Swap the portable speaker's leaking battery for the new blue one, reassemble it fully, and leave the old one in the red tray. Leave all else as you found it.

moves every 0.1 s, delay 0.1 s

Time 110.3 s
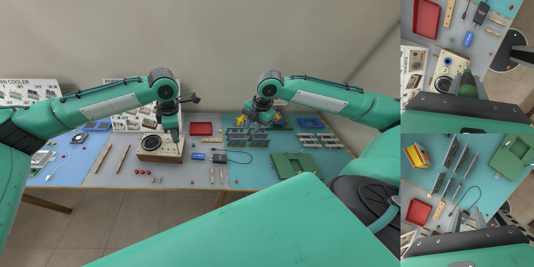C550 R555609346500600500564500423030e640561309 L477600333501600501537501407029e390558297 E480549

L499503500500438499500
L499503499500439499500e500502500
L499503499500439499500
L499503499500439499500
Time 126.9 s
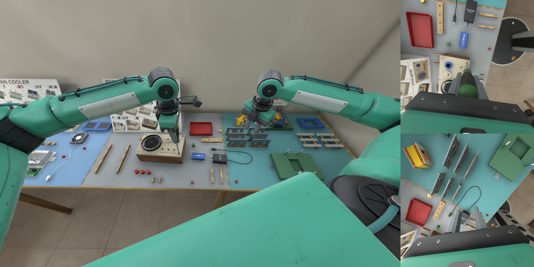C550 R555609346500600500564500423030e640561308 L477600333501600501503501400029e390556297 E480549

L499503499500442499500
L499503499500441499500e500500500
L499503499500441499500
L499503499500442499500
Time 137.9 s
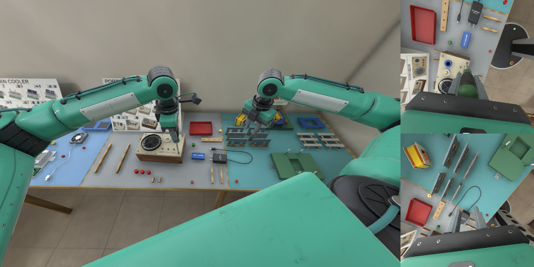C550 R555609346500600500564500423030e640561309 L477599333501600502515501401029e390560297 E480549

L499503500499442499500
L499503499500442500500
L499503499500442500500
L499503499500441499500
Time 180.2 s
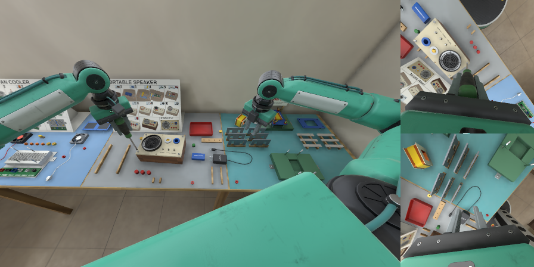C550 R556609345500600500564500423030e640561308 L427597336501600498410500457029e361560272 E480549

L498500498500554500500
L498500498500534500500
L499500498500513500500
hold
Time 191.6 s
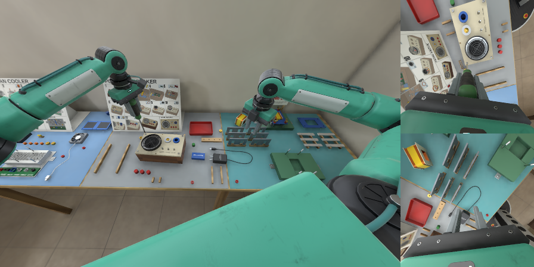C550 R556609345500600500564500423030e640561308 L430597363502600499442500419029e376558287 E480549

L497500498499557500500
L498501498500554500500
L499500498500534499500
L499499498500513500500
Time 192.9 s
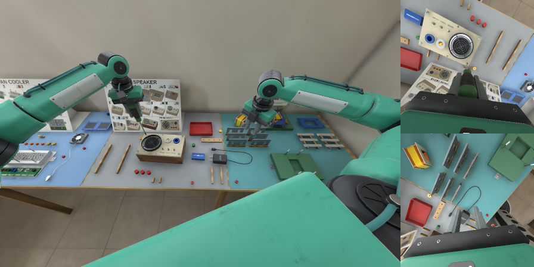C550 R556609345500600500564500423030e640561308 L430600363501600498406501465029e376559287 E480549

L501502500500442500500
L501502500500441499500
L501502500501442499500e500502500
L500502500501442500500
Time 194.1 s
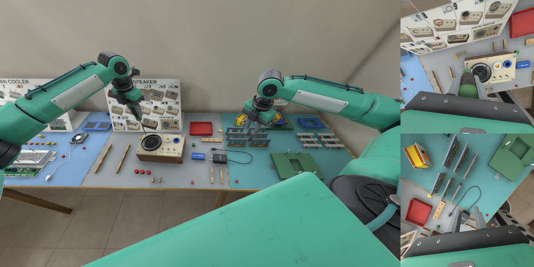C550 R556609346500600500564500423030e640561308 L430600365500600502595500469029e376561287 E480549

L498502499501441500500
L498502499501441499500e502502502
L498502498501441499500
L498502498501442500500
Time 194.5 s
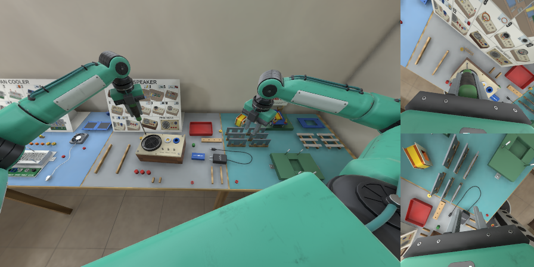C550 R556609346500600500564500423030e640561308 L429600365498600501585501553029e377562288 E480549

L498502497501441500500
L498502497502442500500e500505499
L499500497501446500500
L499495498501467500500
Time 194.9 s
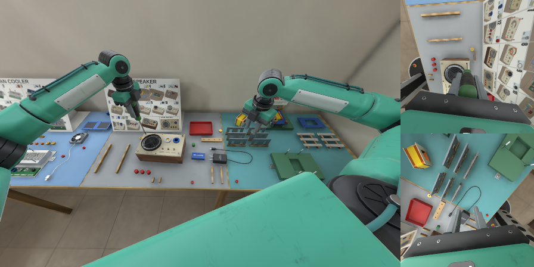C550 R555609346500600500564500423030e640561308 L429600364497600500515501599029e378563288 E480549

L499490499501494500500e499488500
L499490499500523500500e498479500
L499494499500545500500e499486500
L500497500500555499500e499497499
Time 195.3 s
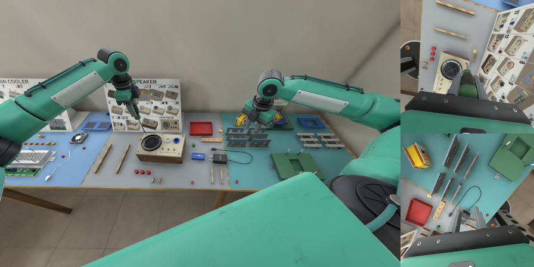C550 R556609345500600500564500423030e640561308 L429597364497600500502500600029e377559288 E480549

L501499500499557499500
L501500500499557500500
L501499500500557500500
L501498499500558500500e500496501
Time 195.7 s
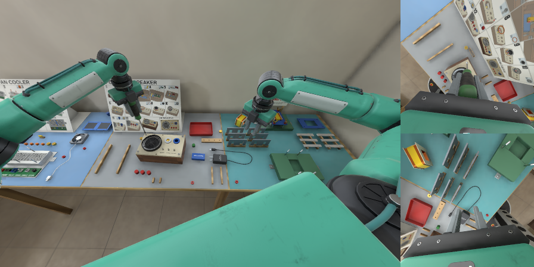C550 R556610345500600500564500423030e641561308 L429598365498600501575500566029e377559288 E480549

L501499499500557500500
L501498499500558500500
L501499498500557500500
L501500497499558501500e501497501
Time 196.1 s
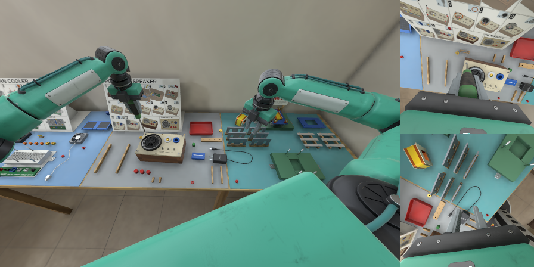C550 R556608345500600500564500423030e640561308 L430596365501600503597500475029e376558287 E480549

L501499497499557501500
L501498497500557500500
L500499497500558499500
L499499497500558500500e501499501
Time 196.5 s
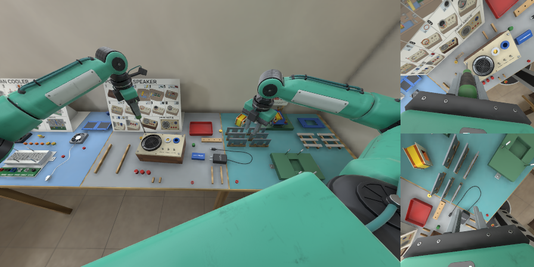C550 R556609345500600500564500423030e640561308 L430597364502600501545500411029e376558287 E480549

L499499497500558500500
L499499496500557500500
L499499496499557500500
L498500497500558500500e502499502
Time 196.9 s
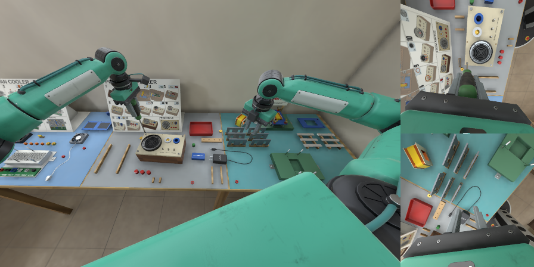C550 R556609345500600500564500423030e640561308 L430597363503600500471500404029e376558287 E480549

L498500498500558500500
L498500498500557500500
L498499498500553500500e502498502
L499499498500533500500
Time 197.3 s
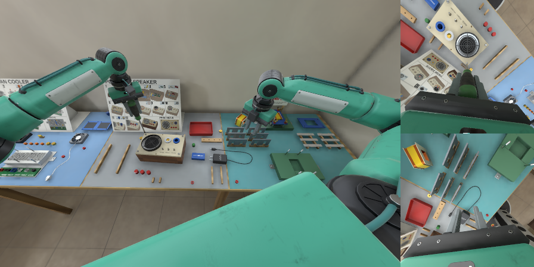C550 R556609345500600500564500423030e640561308 L430598363502600498409500460029e376557287 E480549

L499499498500513500500
hold
L499499499
hold
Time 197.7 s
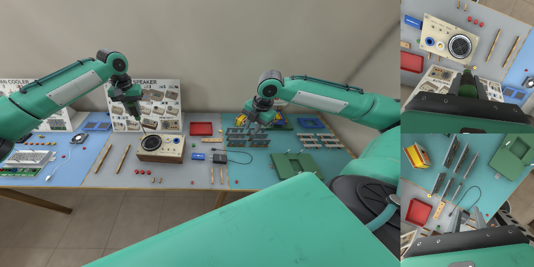C550 R556609345500600500564500423030e640561308 L429598363501600497401500488029e376557287 E480549

L500500499
L500502498
L500505498
L500507498500496500500
L500505499500476500500
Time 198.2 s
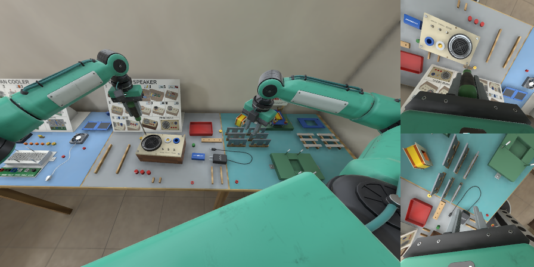C550 R556609345500600500564500423030e640561308 L430600363501600497401500487029e376558287 E480549

L501502499500455500500e502503502
L501502499500444499500
L501502499501443499500
L501502500501441499500e500503500
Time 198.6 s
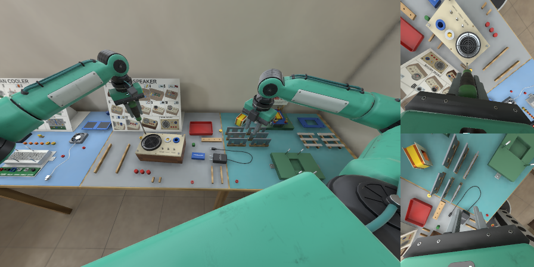C550 R556608345500600500564500423030e640561308 L430599363502600498422500438029e376558287 E480549

L501502501500442499500
L500502501500442499500e501500501
L500502501501442499500
L500502500501441499500
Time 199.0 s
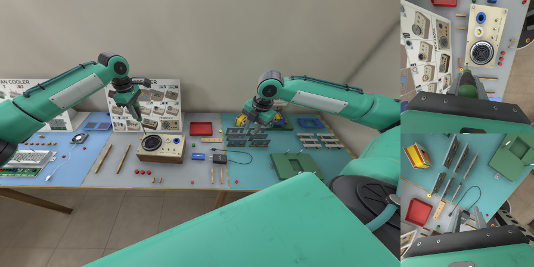C550 R556609346500600500564500423030e640561308 L430600364502600500507500400029e376559287 E480549

L499502500501441499500
L499502500501441499500e501502501
L499502501500441499500
L498502500500442499500
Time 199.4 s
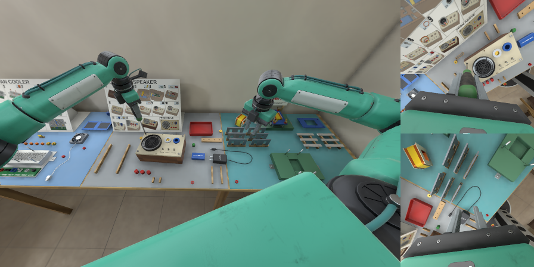C550 R556609346500600500564500423030e640561308 L430600365501600502581501441029e376559287 E480549

L498502499501442499500e501502501
L498502499501442499500
L498502499501442499500
L498502498501442499500
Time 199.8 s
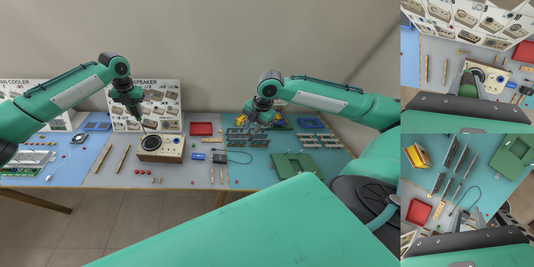C550 R556609346500600500564500423030e640561308 L429600365499600502597501523029e377560288 E480549

L498502498501441500500e501503500
L499502498501442500500
L499502498501442500500
L499502497501442499500e502504502
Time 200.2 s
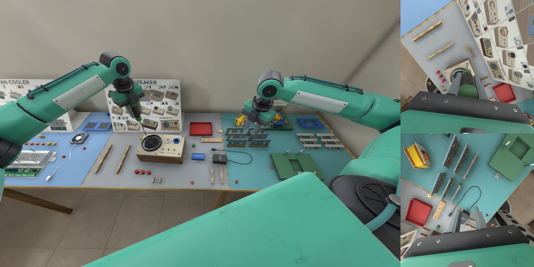C550 R556610346500600500564500423030e640561308 L429600365497600501555501584029e377561288 E480549

L499501497501446499500
L499495498501466499500
L499490499501493500500
L500490499501523500500
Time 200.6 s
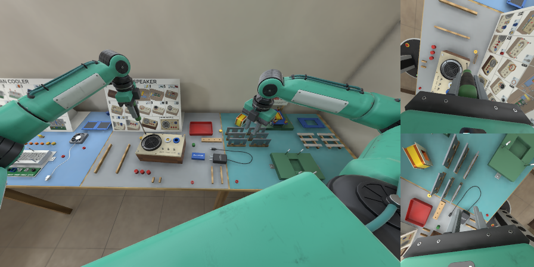C550 R556609345500600500564500423030e640561308 L429599364497600499487501599029e378561288 E480549

L500495499500546500500
L500498500499556500500e501496501
L500499501499556500500
L500499500499557500500
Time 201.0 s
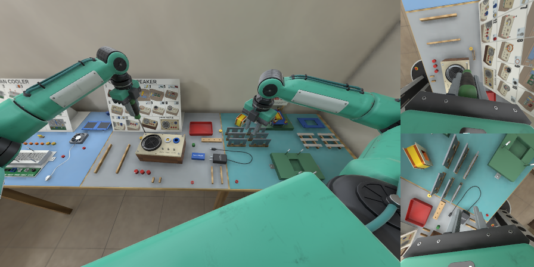C550 R556609345500600500564500423030e640561308 L429597364497600501550500586029e377559288 E480549

L501499499499558500500
L502498499500557500500e499497499
L502499499500557500500
L501499498499558500500
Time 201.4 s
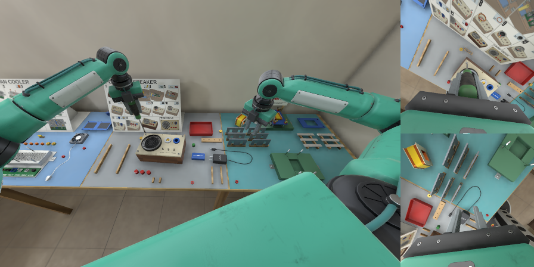C550 R556609345500600500564500423030e640561308 L430597365499600503596500529029e377559287 E480549

L501499498499558500500
L501499498500557500500e500499500
L501499497500557500500
L500498497499558500500
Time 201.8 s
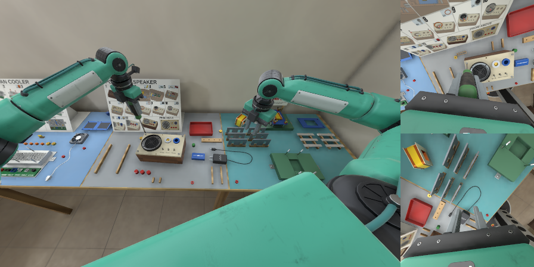C550 R556609345500600500564500423030e640561308 L430597365501600502585500447029e376559287 E480549

L500499497499558500500e502498502
L500499497500558500500
L499499497500557500500
L499499497500558500500e502497502
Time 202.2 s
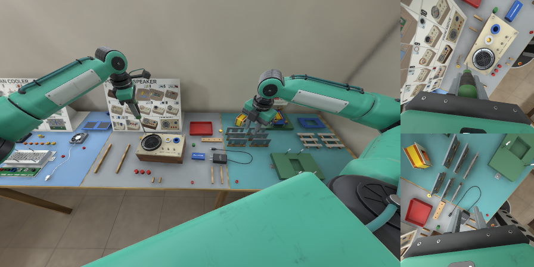C550 R556609345500600500564500423030e640561308 L431597364503600501514500401029e376558287 E480549

L499499497500557500500
L498499497500558500500
L498501497499557500500
L498500497499557500500
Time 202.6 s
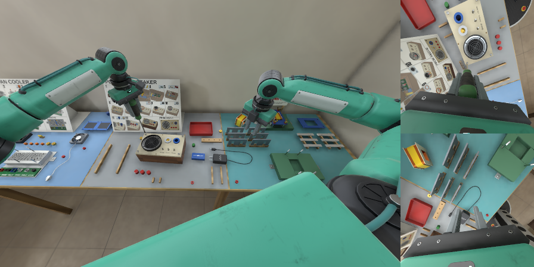C550 R556609345500600500564500423030e640561308 L430597363502600499434501425029e376558287 E480549

L498500498500554500500e501497501
L499500498500534500500
L499499498500512500500
hold
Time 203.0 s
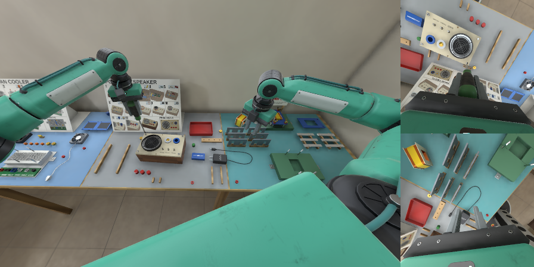C550 R556609345500600500564500423030e640561308 L430598363500600497401500488029e377557287 E480549

hold
L499500498500500500500
L499502498
L499505498
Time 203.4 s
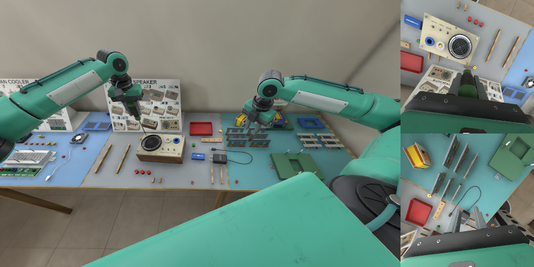C550 R556609345500600500564500423030e640561308 L430598363500600497401500488029e376557287 E480549

L500506498500496500500
L501504499500476500500
L501503499500455500500
L501502499500445499500e501504501
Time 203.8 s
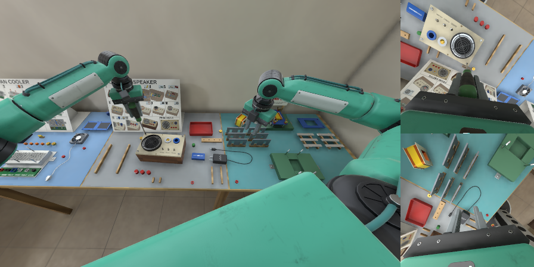C550 R556609345500600500564500423030e640561308 L430600363501600498411500455029e376559287 E480549

L501502499500442499500
L501502500500442499500
L501502500500442499500e501502501
L500502500500442499500
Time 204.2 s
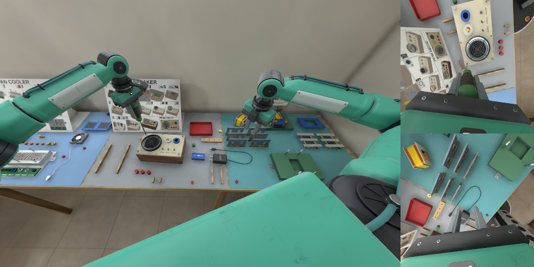C550 R556609346500600500564500423030e640561308 L430600364503600500465500406029e376560287 E480549

L500502500500442499500
L500502500500441499500
L499502500500442499500e501501501
L499502500500443499500
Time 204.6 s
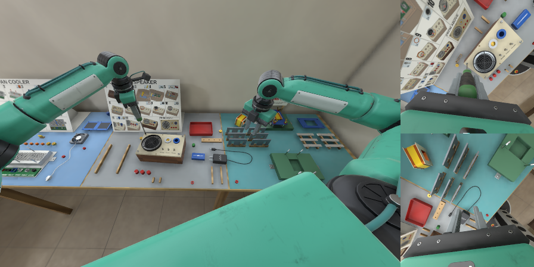C550 R556609346500600500564500423030e640561308 L430600364502600502549501413029e376561287 E480549

L499502500500442499500
L499502500501442499500
L498502499501442499500e501501501
L498502499501442499500
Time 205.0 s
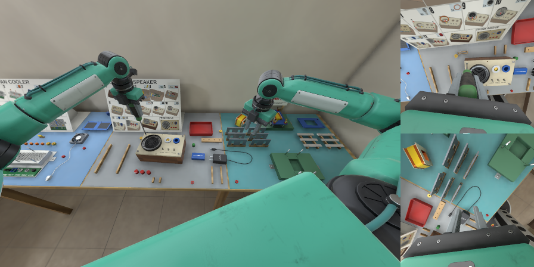C550 R556609346500600500564500423030e640561308 L430600365500600503598501480029e376561287 E480549

L498502499501442499500
L498502499501441499500
L498502498501441499500e503503503
L498502497501442500500
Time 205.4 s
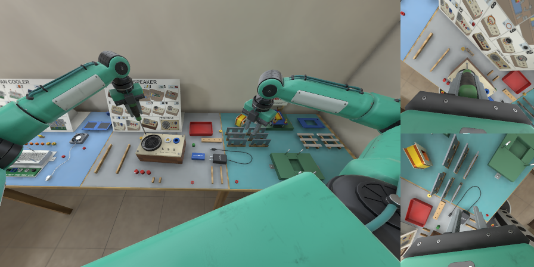C550 R556609346500600500564500423030e640561308 L429600365498600502579501562029e377562288 E480549

L499502497501442500500
L499501497501442499500
L499500497501445499500e502504501
L499495498500468499500
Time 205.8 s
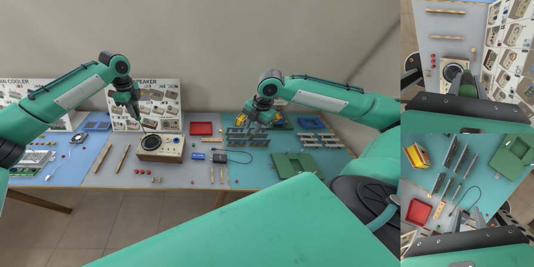C550 R556609346500600500564500423030e640561308 L429599364497600500504500600029e377563288 E480549

L499490499500493500500
L500490499500523500500
L500494500500546500500
L500498500500556500500e500495501
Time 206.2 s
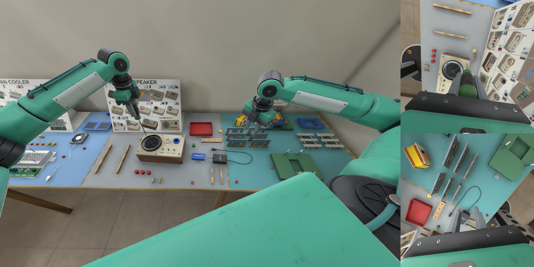C550 R556610345500600500564500423030e640561308 L429597364497600500520500598029e378562288 E480549

L500499500500558500500
L501499500499558500500
L501498500499557500500e501497501
L501499499500557500500
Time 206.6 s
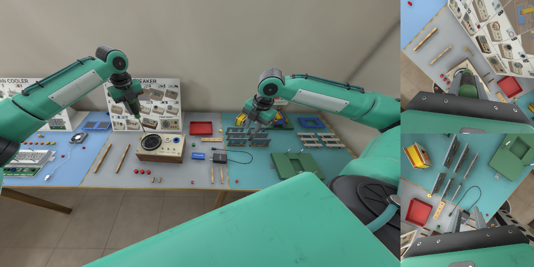C550 R556608345500600500564500423030e640561308 L429596365498600502588501548029e377559288 E480549

L501499499500557500500
L502499498499558500500e500499499
Re500497501 L502499498499557500500
L501499497500557500500e499497499
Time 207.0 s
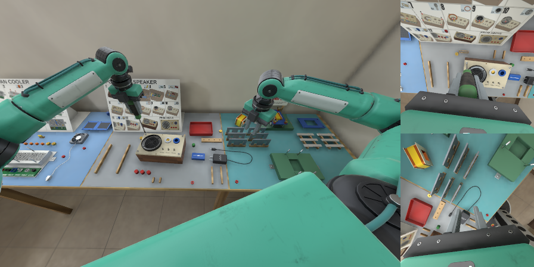C550 R556610345500600500564500423030e640562308 L430598365501600503597500475029e377561287 E480549

L501501497499558500500
L500497498500558500500
L500499497500558500500
L500499497500558500500
